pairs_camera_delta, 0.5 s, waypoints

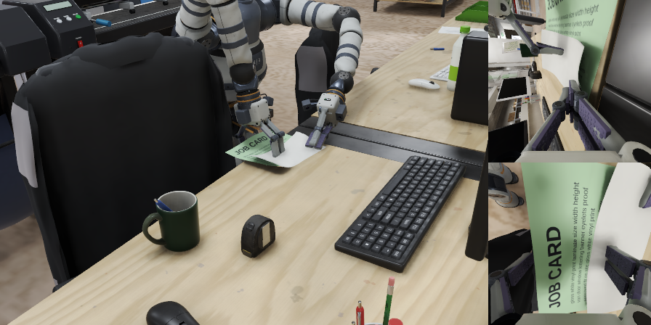R 48 -27 1351, 22 92 31, 73 6 -68, 115. L 191 -55 1331, -41 78 -47, 25 60 76, 0. Camera 594, -4 -88 -46

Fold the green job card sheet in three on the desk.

R: position x=+5 y=-3 z=-7 rotation rx=+0.3 ry=-0.5 rz=+0.8 grip=-17 | L: position x=+0 y=+4 z=+2 rotation rx=+0.4 ry=+0.0 rz=-0.1
